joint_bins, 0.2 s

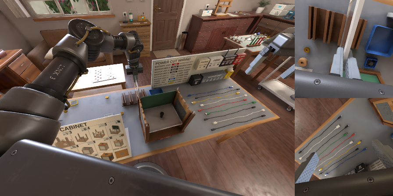R joints 142 33 -132 89 -84 42 132, 521 -360 1232, 0 0 -100, 0 100 0, 110. L joints 103 10 -129 56 -65 31 -15, 670 220 974, 0 0 -100, 44 -90 0, 6. Torso joints 763. Base. Head 12 50. Camera 127 16 1454, 63 13 -77, 21 -98 0

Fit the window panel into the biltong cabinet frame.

128 128 128 128 128 128 128 255 141 126 128 127 118 139 123 1 128 128 128 128 128 128
